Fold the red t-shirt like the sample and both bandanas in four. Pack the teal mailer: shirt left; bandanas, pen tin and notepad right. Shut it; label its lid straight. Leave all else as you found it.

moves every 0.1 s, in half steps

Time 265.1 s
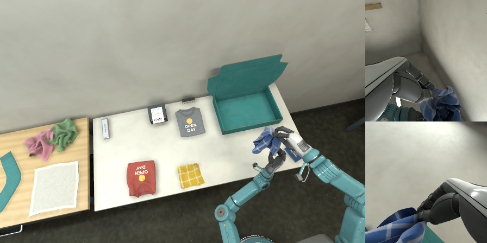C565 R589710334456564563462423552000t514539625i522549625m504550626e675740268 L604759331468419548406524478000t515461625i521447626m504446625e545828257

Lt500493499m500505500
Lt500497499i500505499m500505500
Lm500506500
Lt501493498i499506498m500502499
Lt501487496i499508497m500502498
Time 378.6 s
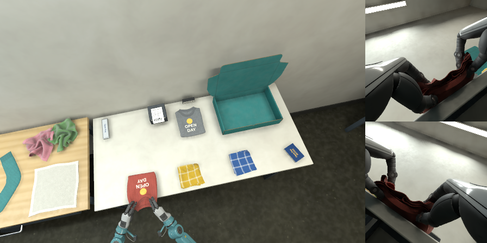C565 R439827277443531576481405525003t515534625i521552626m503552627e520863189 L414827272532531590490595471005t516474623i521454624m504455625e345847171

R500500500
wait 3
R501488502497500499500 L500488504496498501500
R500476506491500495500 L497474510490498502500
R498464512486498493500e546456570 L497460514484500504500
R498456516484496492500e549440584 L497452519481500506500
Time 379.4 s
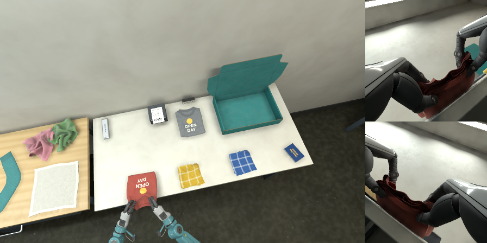C565 R438823278443537574478407530003t515534625i521552626m503552627e525858197 L413822274531537588489593465005t516474623i521455624m504455625e341841177

R500450522480496489500e541430587 L495448524478500505500
R498448522480496487500e529424583 L495448526476500505500
R495448526480498487500e519420579 L495448530474500506500
R497448529478498489500 L495448535474500504500
R496448534476498488500 L493448537473502502500
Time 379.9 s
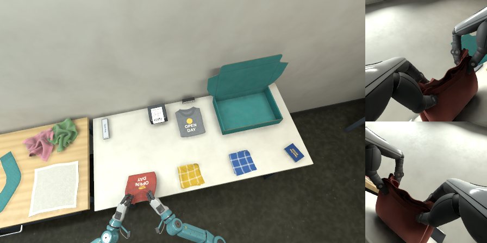C565 R438810284447555564468417546003t515534626i521552626m504551627e531838218 L412809282528556578485583446005t516475623i521455624m504455624e336818190

R493450537478498487500 L495450536473502502500
R492448540478498487500 L493450537475502503500
R492448538477498490500 L494450539475502503500
R493446535479498491500 L494448539475500502500
R495446535479498491500 L495448536477500501500e522418521
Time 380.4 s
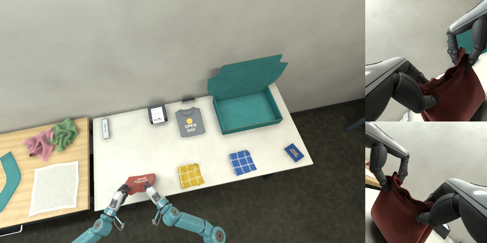C565 R436797293452573550460432561003t515534626i521552626m504551627e527818231 L411796291528573562482568429005t517475623i521455624m504455624e339796198

R493444535479500491500 L495448535479500502500
R493444535482500492500 L495446535479500502500
R494444533482500492500 L496446532478500500500
R496444527483500494500 L496446527480500499500
R497442519487502494500 L497444519485500500500
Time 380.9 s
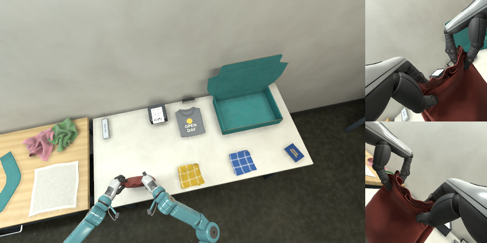C565 R435783301458584535455447572003t515533626i521552626m504551627e517799237 L409783299527584547482552417005t517475623i521455624m504455624e348779203

R498442512492502497500 L500444511490500502500
R499440507495500498500 L500442506
R500442504 L500442504498500501500
R499444503497500499500 L499444503497500499500
R501446502 L499446503497498499500
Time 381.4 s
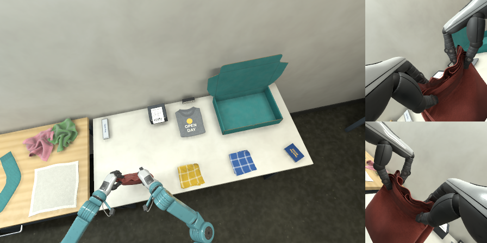C565 R434768303460586531454452575003t515533626i521552626m504551627e509785238 L409768301527587542481547414005t517475623i521455624m504455624e356770205

R500454500499500498500 L499454503498498501500
R500468500 L501466502e522472500
R498484501 L500482500
R500494500
hold
